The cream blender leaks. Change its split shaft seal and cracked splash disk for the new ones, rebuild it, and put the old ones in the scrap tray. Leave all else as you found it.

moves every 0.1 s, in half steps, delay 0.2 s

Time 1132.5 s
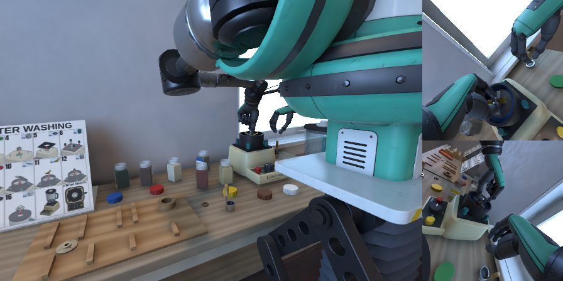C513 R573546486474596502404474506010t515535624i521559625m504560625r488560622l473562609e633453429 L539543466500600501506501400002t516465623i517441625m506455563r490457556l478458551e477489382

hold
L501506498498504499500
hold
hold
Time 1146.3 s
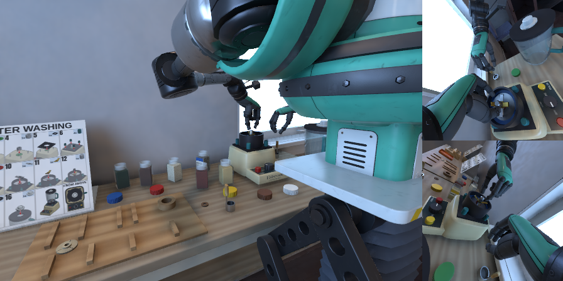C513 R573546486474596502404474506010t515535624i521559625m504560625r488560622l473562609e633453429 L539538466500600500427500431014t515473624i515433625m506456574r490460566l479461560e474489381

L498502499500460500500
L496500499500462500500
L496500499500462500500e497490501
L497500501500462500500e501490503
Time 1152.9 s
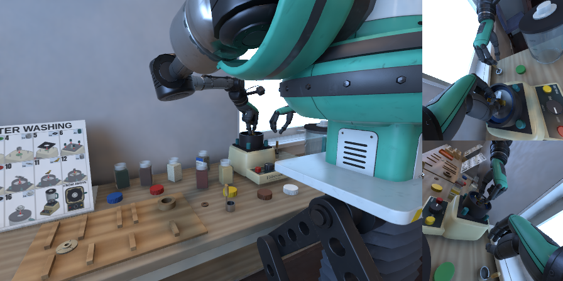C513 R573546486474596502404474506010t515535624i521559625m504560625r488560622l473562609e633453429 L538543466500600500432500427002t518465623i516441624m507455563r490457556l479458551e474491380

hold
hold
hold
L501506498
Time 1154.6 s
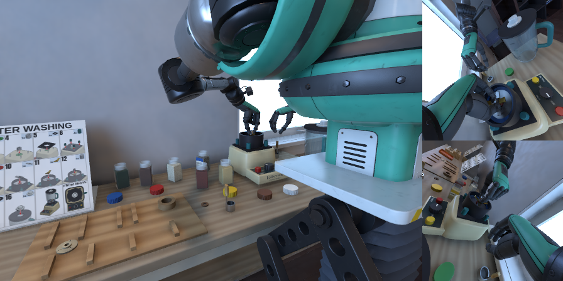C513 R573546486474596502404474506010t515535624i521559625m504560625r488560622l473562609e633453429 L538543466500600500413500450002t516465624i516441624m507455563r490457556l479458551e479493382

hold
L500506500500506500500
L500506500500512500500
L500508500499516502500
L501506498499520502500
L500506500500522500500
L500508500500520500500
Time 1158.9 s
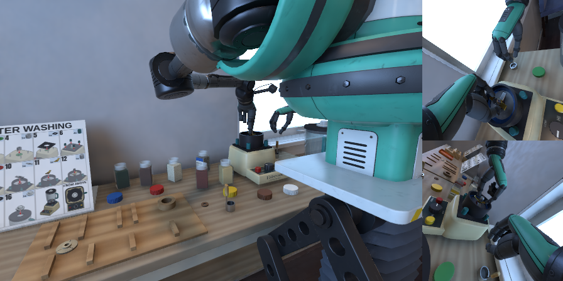C513 R573546486474596502404474506010t515535624i521559625m504560625r488560622l473562609e633453429 L538542466501600500471500404013t515473625i515433625m506457574r490460566l479461560e473490380

L500500500500514500500
hold
L501500498500502500500
hold
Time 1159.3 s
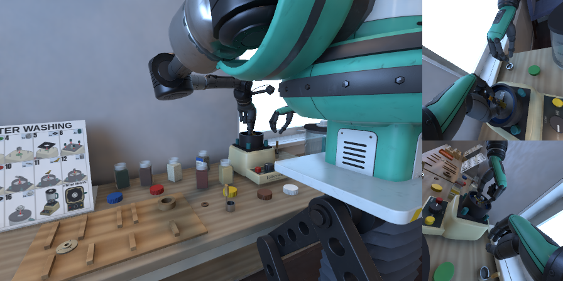C513 R573546486474596502404474506010t515535624i521559625m504560625r488560622l473562609e633453429 L538543467500600500460500408013t515473625i515434625m506457574r490460566l479461560e473491380

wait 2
L501500498t500496499i500502499
L501500496t501490498i501508498m500500498r500499499l500500499
L501500496t500497499i500501500m500499500r500499500l500501500
Lt500492498i501507499m500500499r500500498l500500499
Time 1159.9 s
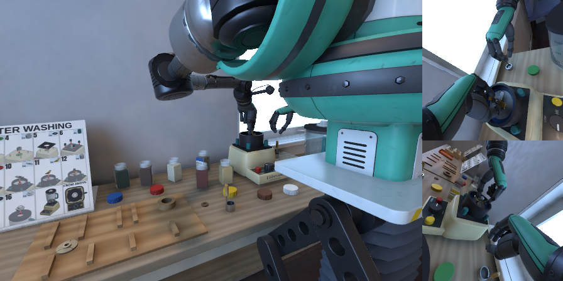C513 R573546486474596502404474506010t515535624i521559625m504560625r488560622l473562609e633453429 L538543466500600500460500408007t515469624i515437624m506457574r490460566l479461559e473491380

Lt501487496i502512496m500500497r500500497l500500497
Lt501492498i501507498l501500497
Lt501494499m500500497r500500497l501499497
Lt500496499i500504499m500500497r500500497l501499498
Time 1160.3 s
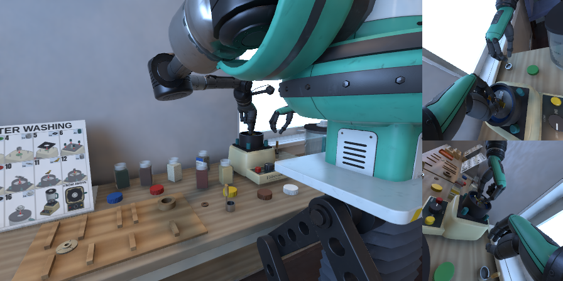C513 R573546486474596502404474506010t515535624i521559625m504560625r488560622l473562609e633453429 L538543466500600500460500408002t516466623i516440624m506456571r490460563l479461557e473491379

Lt500497499i500503499m500500497l500500498
Lt500494498i501506498m500500497r500500497l500500498
L500502500t501490497i502510497m500500497
L500504500t501489497m500500497r500499498l500499498
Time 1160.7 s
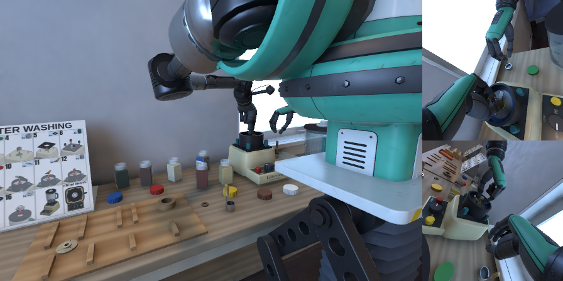C513 R573546486474596502404474506010t515535624i521559625m504560625r488560622l473562609e633453429 L538543466500600500460500408003t515466623i516439624m506456567r490460559l479460554e473491379

L501506498t501488497i502511497r499499498
L501508498t501487496i502512496m500499498
Lt501485495i502514495r500499498l500499499
Lt501483494i502516494
L500506500i503517494m500499499r500499499l500499499
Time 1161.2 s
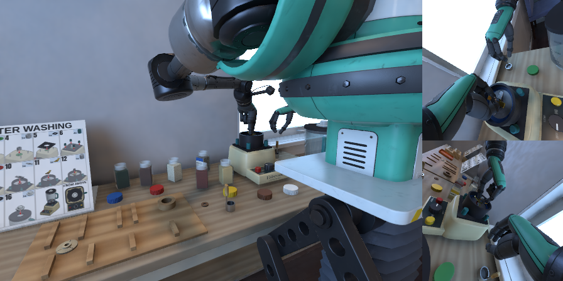C513 R573546486474596502404474506010t515535624i521559625m504560625r488560622l473562609e633453429 L538543466500600500460500408002t516465623i516440624m506455563r490458557l479459551e473491379

Lt502482493r499499499
hold
L501506498499504502500
L501506498499510502500
L501506498500518500500
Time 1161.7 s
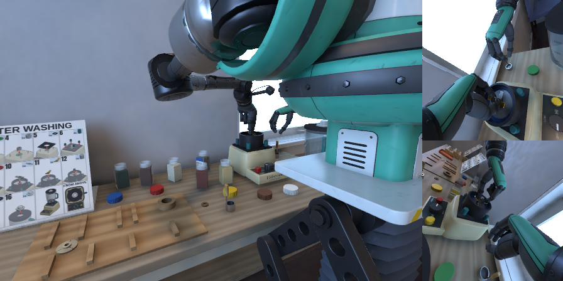C513 R573546486474596502404474506010t515535624i521559625m504560625r488560622l473562609e633453429 L538543466500600500459500409002t516465623i517440625m506455563r489457556l478458551e473491379

L501508498498524499500
L501506498498528499500
L501506498499530502500
L501506498500530500500
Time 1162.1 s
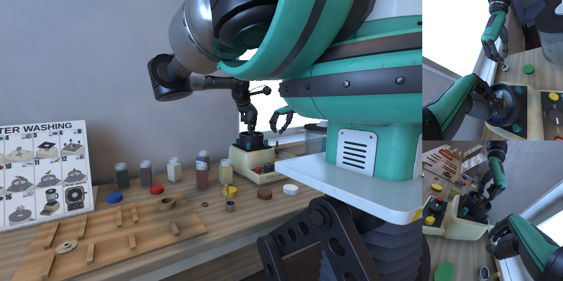C513 R573546486474596502404474506010t515535624i521559625m504560625r488560622l473562609e633453429 L538543466500600500447500415002t518465623i517440625m506455563r489457556l478458551e473491379

L501506498500528500500
L501508498500526500500
L501506498499524502500t498483494i502518493
L500506500499518502500
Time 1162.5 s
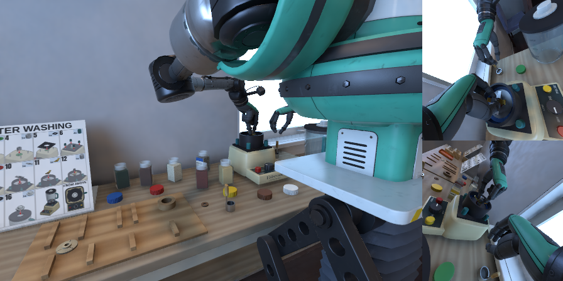C513 R573546486474596502404474506010t515535624i521559625m504560625r488560622l473562609e633453429 L538543466500600500432500427002t518464623i517440625m506455563r489457556l478458551e474492380

L499506502
hold
hold
hold
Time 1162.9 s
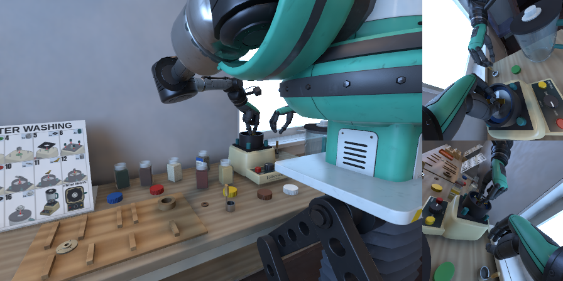C513 R573546486474596502404474506010t515535624i521559625m504560625r488560622l473562609e633453429 L539543466500600500426500433002t518464623i517440625m506455563r489457556l478458551e475492380

hold
L497506501500504500500
L497506501500510500500
L497506501500516500500
L497506501500522500500
L499508502500524500500
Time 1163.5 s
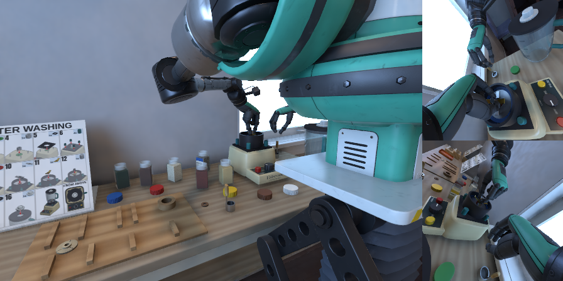C513 R573546486474596502404474506010t515535624i521559625m504560625r488560622l473562609e633453429 L538543466500600500422500437001t518464623i516440625m506455563r489457556l478458551e476493380

L499508502500522500500
L497506501499516502500t496484494
hold
hold
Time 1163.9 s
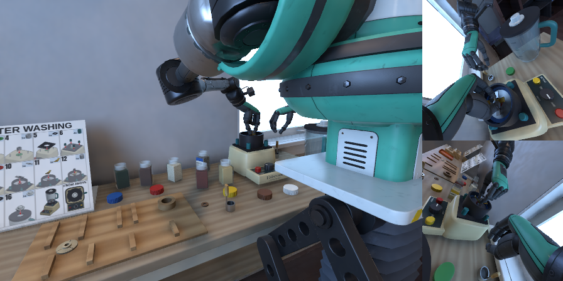C513 R573546485474596502404474506010t515535624i521559625m504560625r488560622l473562609e633453429 L538543466500600500414500448001t519464623i516440625m506455563r489457556l478458551e478493382

hold
hold
hold
hold
L499502502500494500500t497492497i501509497
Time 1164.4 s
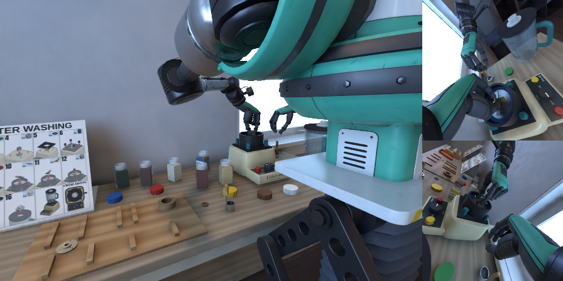C513 R573546486474596502404474506010t515535624i521559625m504560625r488560622l473562609e633453429 L538543466500600500414500449001t519464623i516440625m506455563r489457556l478458551e479493382

L499504502500490500500t500499500i500500501
Lt500501500i500499500
Lt500501500i500499500
L500500500t500502500i500498499
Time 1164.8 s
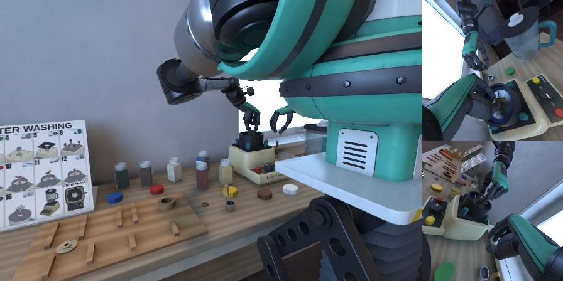C513 R573546486474596502404474506010t515535624i521559625m504560625r488560622l473562609e633453429 L538543466500600500416500446003t519465624i516439625m506455563r489457556l478458551e478493381

L500494500t499502500i500498500
L500484500t498507500i500495500m500502503r500500503l500501503
L500478500t497507500i499496500m500501506r500501504
L500476500i499497500m500500507r500502507l501502506
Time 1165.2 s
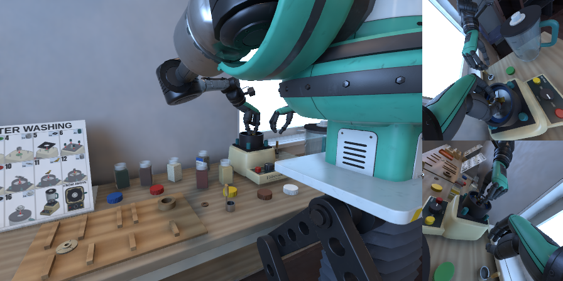C513 R573546486474596502404474506010t515535624i521559625m504560625r488560622l473562609e633453429 L538543466500600500416500446007t519467624i516436625m506455563r489457556l478458551e478493381

L500480500t498503501m500500503l500501503
L500486500m500500502r500499503l500500503
Lm500500502r500500502l500500502
Lr500500502
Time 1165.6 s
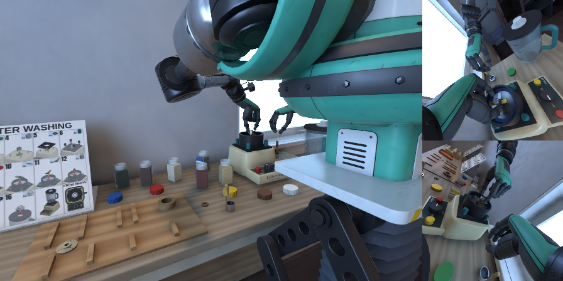C513 R573546486474596502404474506010t515535624i521559625m504560625r488560622l473562609e633453429 L538539466500600500416500446015t516474624i515432625m506456569r490459563l478460556e477491382

Lm500500502
Lm500500502r500501501l501500501
R503494499 L498496499m500500502
R504484501 L498492499m500500502
R510468500 L497480498500498500500m500500502l500501501
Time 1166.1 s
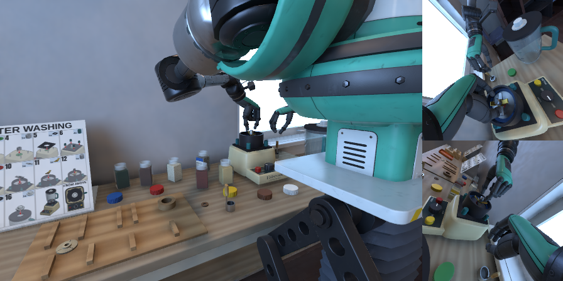C513 R573546486474596502404474506010t515535624i521559625m504560625r488560622l473562609e634452428 L538538466500600500416500446016t516475625i515432625m506456572r490460565l479460559e477491382

R516448499 L495468494
R524436497497502501500 L492466494498498496500
R527438497494508501500 L495476497497494491500
R524454497491516503500 L496488499495488487500
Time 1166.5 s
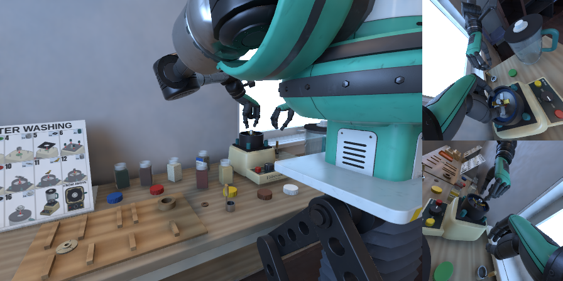C513 R576539486474596502404474506010t515535624i521559625m504560625r488560622l473562609e636446425 L537534465500600500417500445015t516475625i515432625m506456574r490460566l479461560e475490381

R518472498487524508500 L496496502493486485500
R513484499483528510500 L496498502491486484500
R513486499483530510500 L496498502491486484500
R511486498484530509500 L496498499493486485500
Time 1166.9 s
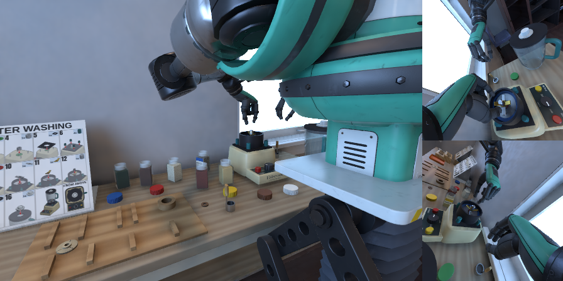C513 R580530485470595499407471521010t515535624i521559625m504560625r488560622l473562609e641442421 L537532465509600496421505438015t516475625i515432625m506456574r490460566l479461560e474491380

R512484496485530511500 L496498499494488484500
R512484496485530511500 L496498499494488484500
R514484497483530510500 L494498501493486485500
R514484497484530509500 L496498499493486485500
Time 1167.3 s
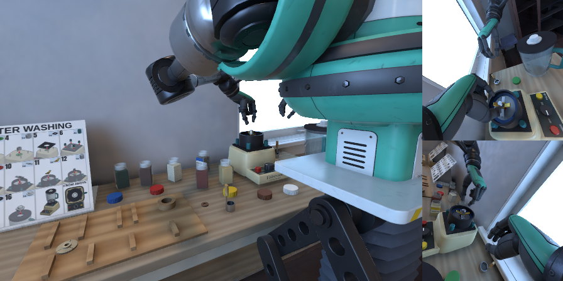C513 R582527485462592495416468543010t515535624i521559625m504560625r488560622l473562609e647441418 L537531465521598493428510431015t516475625i515432625m506456574r490460566l479461560e472494378

R515484496483530510500 L496498499494486484500
R517484497483530510500 L496498499494486484500e490506490
R517484497483528510500 L497498501493486485500e491504492
R517484497484528509500 L497500501491488484500e493508493
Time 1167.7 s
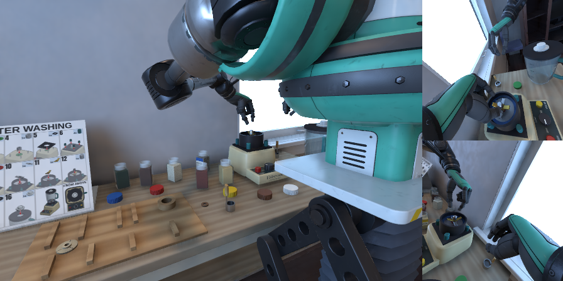C513 R586524484454588493431469566010t515535624i521559625m504560625r488560622l473562609e651439413 L536531465533594491438515423015t516475625i515432625m506456574r490460566l479461560e470496376

R515486496484530509500 L497502501491488484500
R514486497483530510500 L496500502494486484500
R515486496483530510500 L497498501494486484500
R515486496483530510500 L496500499493486485500
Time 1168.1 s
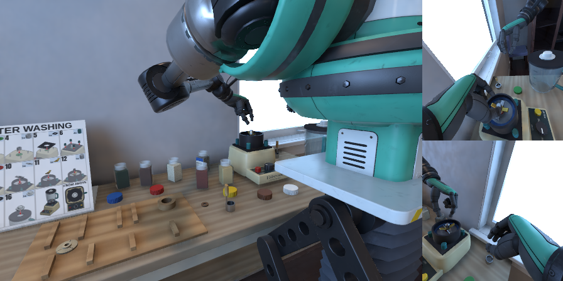C513 R588521483447585494446473580010t515535624i521559625m504560625r488560622l473562609e655437408 L536531465543590489445516418015t516475625i515432625m506456574r490460566l479461560e469498374

R513484495486530510500 L497498498493486485500
R515486496484530509500 L498498499493486485500
R515488496483530510500 L498500499494488484500
R514486497483528510500 L497500501494488484500
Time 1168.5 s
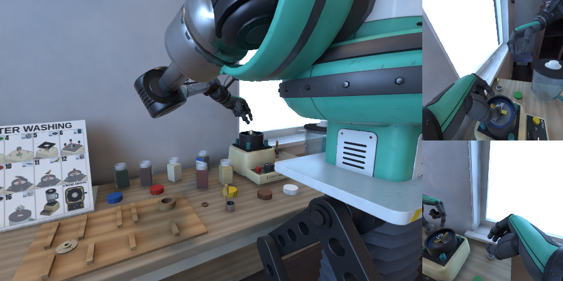C513 R591518482440580496467479592010t515535624i521559625m504560625r488560622l473562609e659435403 L536530465553584490456518412015t516475625i515432625m506456574r490460566l479461560e467500372

R513486495483528510500 L496500499494486484500
R516486494484530509500 L497500501491486484500
R516488491484530509500 L498500499493486485500
R518490488485528511500 L498500499493486485500
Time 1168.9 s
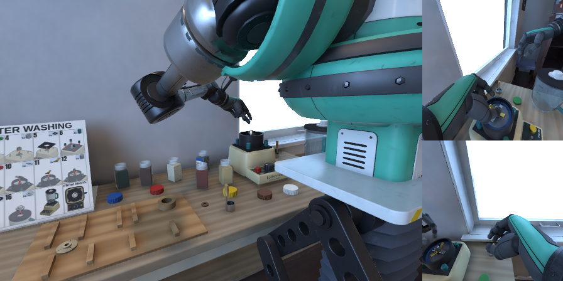C513 R594515482434575500488489599010t515535624i521559625m504560625r488560622l473562609e663434398 L536530465563577492466518408015t516475625i515432625m506456574r490460566l479461560e466503369

R522492486487526515500 L497502498494486484500
R528494478491520520500 L496500499494488484500
R537500464498512528500 L497500498493488485500
R545508453503506531500 L498498499493486485500
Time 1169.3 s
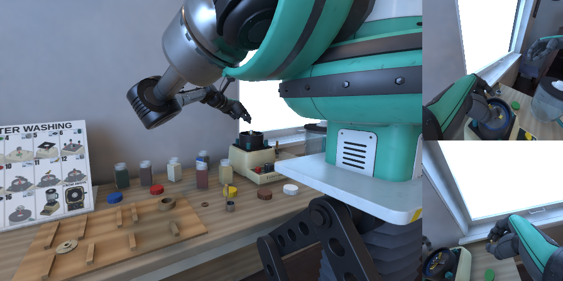C513 R598513480428569506508499600010t515535624i521559625m504560625r488560622l473562609e671439390 L536530465572570495477516404015t516475625i515432625m506456574r490460566l479461560e465506366

R546514444505504535500 L499500497493486485500
R550518442505504535500 L497500498492486483500
R550520442505502535500 L496500499492488483500
R551520443505502535500 L496502499493486485500
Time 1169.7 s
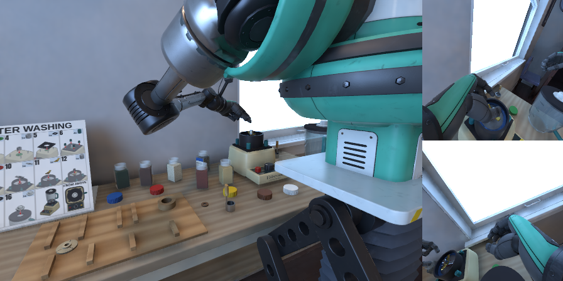C513 R606514470415551511513500599010t515535624i521559625m504560625r488560622l473562609e677445379 L536529465579562499488513402015t516475625i515432625m506456574r490460566l479461560e464508363

R550518442505504535500 L498500499493486485500
R550516445505504535500 L498500499494486484500
R546518447505504535500 L498500499494488484500e494504488
R545526453505502532500 L498500499493488485500
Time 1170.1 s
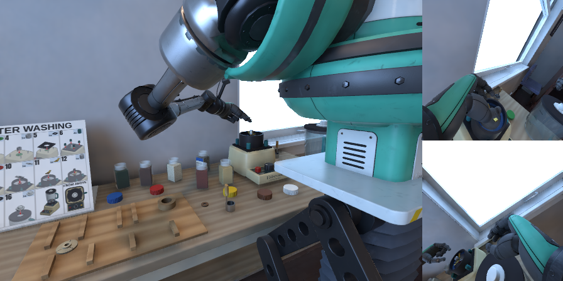C513 R616517459406529516516499599010t515535624i521559625m504560625r488560622l473562609e678444376 L535529465585552504499509400015t516475625i515432625m506456574r490460566l479461560e463510360

R542534456503502527500 L498500499493486485500
R542544461502502518500 L498502499493486485500
R540552467501502513500 L498502499495488487500
R531550476 L501500498495492489500
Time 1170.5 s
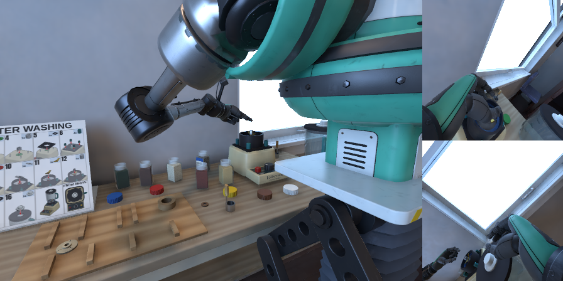C513 R625522449402508519519500598010t515535624i521559625m504560625r488560622l473562609e679449379 L535529466590543510509504400015t516475625i515432625m506456574r490460566l479461560e461511358

R523538484501500503500 L501500498496494492500
R513520492501500503500
R505508496 L498500499
R498502499
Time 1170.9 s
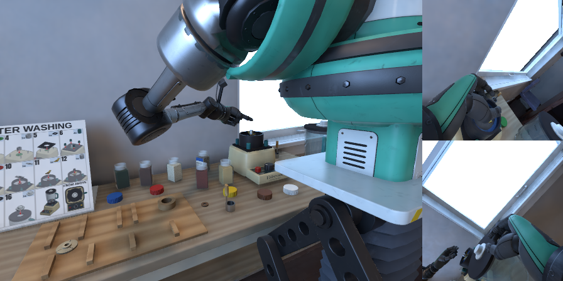C513 R631531445402504519519501598010t515535624i521559625m504560625r488560622l473562609e680455382 L535528466592538514515500401015t516475625i515432625m506456574r490460566l479461560e461511357

hold
hold
hold
hold
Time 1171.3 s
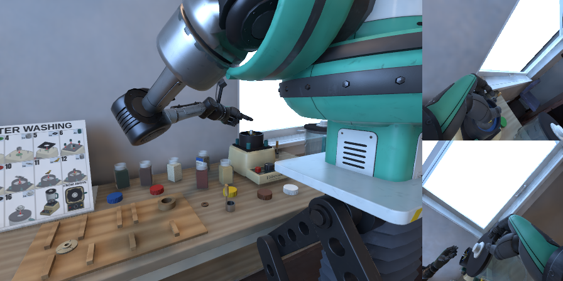C513 R632532445402503519519501598010t515535624i521559625m504560625r488560622l473562609e680456382 L535529465592537514515500401015t516475625i515432625m506456574r490460566l479461560e461511357

R499500502
R501500503
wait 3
Lt499502500i500496501m500500501
Lt499516502i500480500m499498509r500500506l500500501
Lt499537498i500460494m497473535r499492527l501500515
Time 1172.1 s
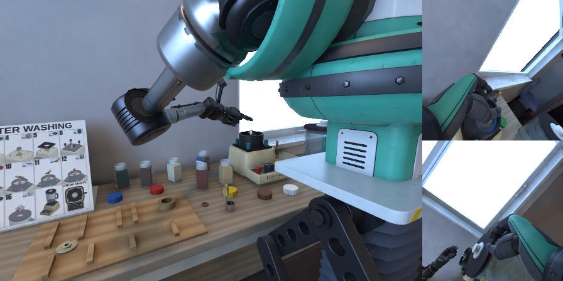C513 R632532445402503519519501598010t515535624i521559625m504560625r488560622l473562609e680456382 L535529465592537514515500401016t516475625i515432625m506456574r490460566l479461560e461511357

Lt500550487i501450484m496435538r497454547l497479540
Lt500542483i503461483m498422520r497422534l490439538
Lt498525484i506479487m501446499r499428510l490417505
Lt500510491m502476493r501460493l492440484
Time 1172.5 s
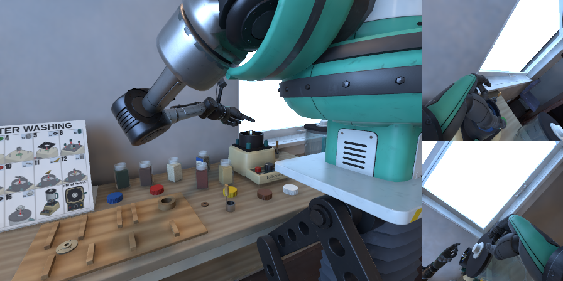C513 R632532445402503519519501598010t515535624i521559625m504560625r488560622l473562609e680456382 L535529465592537514515500401096t515520619i516384616m503411616r487434610l477452593e461511357

Lm501490495r501483492l499474481
Lt501501498m500495497r500490495l501493492
R500500500t500494500i500506500m500505500r500505500l500506500 L500500500t501494505i500505505m500505505r500502504l504507507
R500504500t500489500i500511500m500511500r500510499l500509500 L500504500t500488510i500511510m500512510r500510509l503510511
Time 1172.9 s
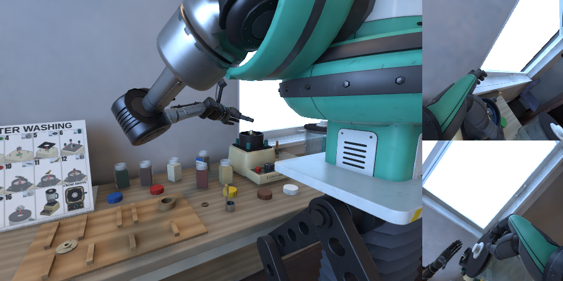C513 R632532445402503519519501598010t515535624i521559625m504560625r488560622l473562609e680456382 L535529465592537514515500401096t515536607i521371607m504371609r488374607l468377586e461511357

R500512500t500484500i500516500m500515500r500515500l500512500 L502508501m500512510r500512509l502506506
R499522497t500483500i500517500m500517500r500517500l500514500 L503512499t500491506i500508506m500505504r500506504l501504503
R499528497t500482500i500517500m500517500r500517500l500519500 L504514501i500505504m500504503r500503502
R501534498t500482500i500517500m500517500r500517500l500519498 L504518501t500502499i500502501m500502500
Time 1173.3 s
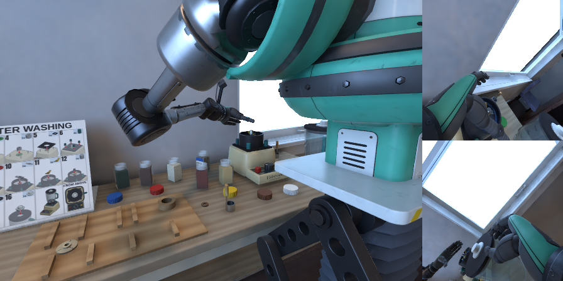C513 R632533445402503519519501598037t515521625i521573625m504573625r488573622l473573609e680458383 L535530466592538514515500401096t515525616i521381616m504382619r488382615l472385594e461512357

R503538499t500482500i500517500m500517500r500517500l500515495 L504520501t500507495i500502501m500502501
R501540498t500483499i500516499m500517500r500517500l500512494 L504520501t500502499
R498538499t500484496i500516497m500517498r500515498l500511494 L503520502t500496502m500499500
R498536499t500484493i500516493m500517494r500516495l499515491 L502520501t500492503i500504501m500502500
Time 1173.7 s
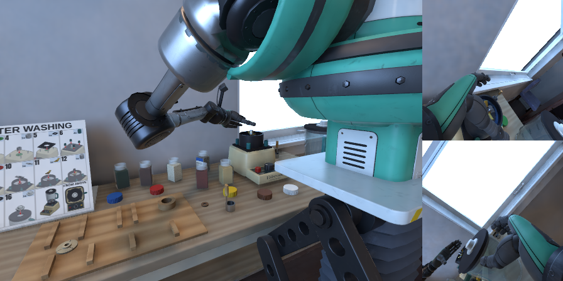C513 R632541445402503519519501598089t515495625i521599625m504599626r488599622l473596607e680465386 L536534466592537514514500401096t515527615i521385618m504384620r488384616l472387596e463514357

R498536499t500484492i500516491m500515492r500514493l499516489 L502522501t500499500i500500501m500501500
R497538498t499483490i500515489m500517488r500518488l498518486 L503522499t500499500i500499499m499500500
R496538499t498485489i500516488m500515489l497516485 L501524498t500494503i500502501m500501501
R497536501t500490492m500511492r500509493 L501522498t502500500i500500499m500499500
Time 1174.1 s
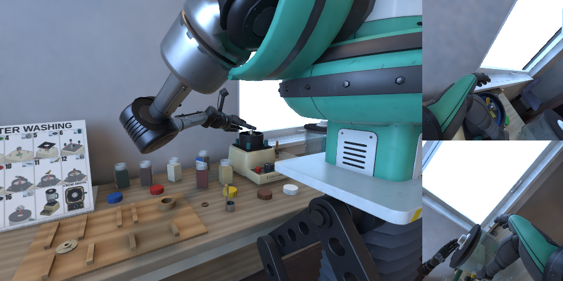C513 R632548445402503519519501598096t515477617i521617617m504617619r487616616l473610598e679471389 L537538466592537514514500401096t515521618i521386619m504385620r488384616l472387596e465517357

R496536502t501495495r500507495 L501520498t500502499i500499500
R496538502t501498497l499504496 L500522500m500499500
R491536503 L500524500
R486534503l499504496 L500522500
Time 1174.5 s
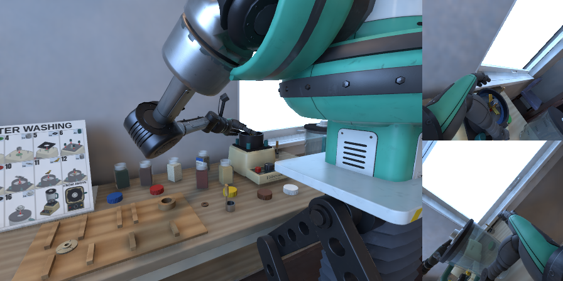C513 R631556445402503519519501598096t515464607i521630607m503630609r487630606l471621588e678479391 L537542466592537514515500401096t516520618i521385619m504384620r488384616l472387596e467519356

R479526502 L500520500
R476520503 L498520499
R478512504 L500514500
R486506503 L500510500
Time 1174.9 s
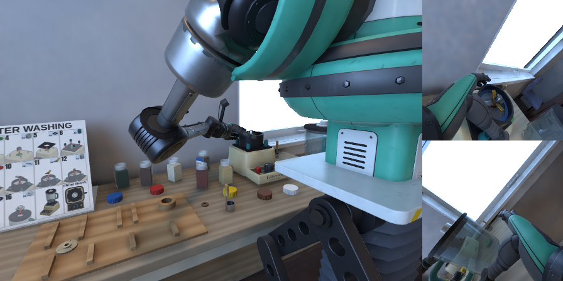C513 R628562445402503519519501598096t515464606i521630607m503631609r487631605l470624585e677484392 L537547466592537514515500401096t515521618i521385619m504384620r488384616l472387596e470521356

R492502502
L501502498
hold
hold
